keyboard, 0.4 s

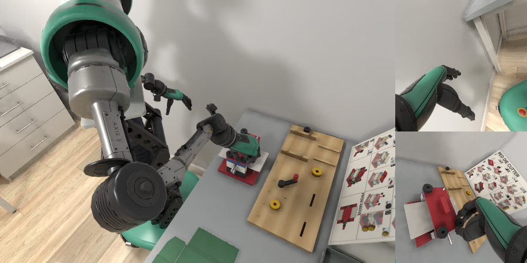R 92 676 510, 0 100 1, 99 0 15, 13, tips 12 29 124, 23 57 125, 2 57 125, -10 40 59, -21 40 53. L -176 835 955, 0 100 0, -97 0 -24, 96, tips 15 12 123, 21 -106 124, 4 -106 125, -13 -107 122, -28 -104 102. Base. Camera 1579, -7 72 69, 100 9 0

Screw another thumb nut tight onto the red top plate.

R> r1 e5 x13 thumb 2 7 -5 index -1 -4 -2 middle 0 -3 -2 ring 0 1 -1 little 0 1 -1
